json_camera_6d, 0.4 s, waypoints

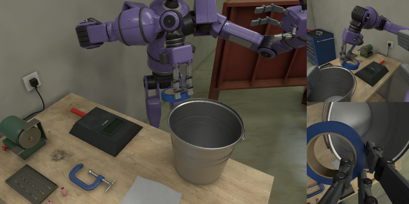R 103 -39 850, 17 94 30, 44 20 -87, 14. L 399 -273 849, -97 19 -11, -22 -75 62, 128. Camera 833, -1 -80 -60
{"right": {"position": [0.103, -0.039, 0.850], "rotation": [0.880, -0.278, 0.385, 0.445, 0.200, -0.873], "gripper": 0.014}, "left": {"position": [0.399, -0.273, 0.849], "rotation": [-0.040, -0.631, -0.775, -0.219, -0.751, 0.623], "gripper": 0.128}}

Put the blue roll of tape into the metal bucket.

{"right": {"position": [0.188, 0.009, 0.802], "rotation": [0.894, -0.274, 0.354, 0.413, 0.198, -0.889], "gripper": 0.000}, "left": {"position": [0.399, -0.274, 0.849], "rotation": [-0.040, -0.631, -0.774, -0.219, -0.751, 0.623], "gripper": 0.128}}
